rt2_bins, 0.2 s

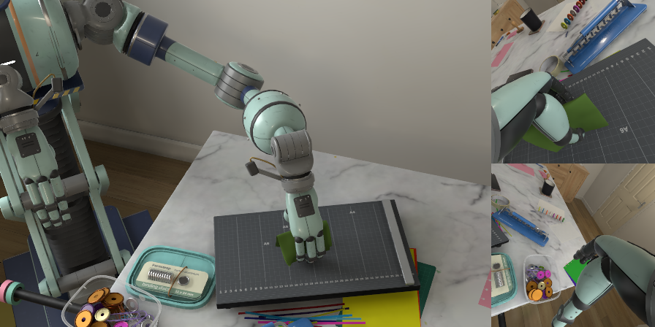R 514 11 1047, 0 0 -100, 100 0 0, 96, tips 15 -12 123, 21 106 124, 4 106 125, -13 107 122. L 639 428 819, -15 3 -99, -98 15 15, 34, tips 15 -22 124, 21 -71 126, 4 -71 126, -13 -72 122. Camera 1459 49 1891, -69 24 -68, 39 92 -8

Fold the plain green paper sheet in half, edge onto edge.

0 128 128 128 128 128 128 0 128 128 128 128 128 128 128 128 128 128 128 128 134 127 127 126 117 128 147 128 131 129 128 126 128 128 126 128 128 126 128
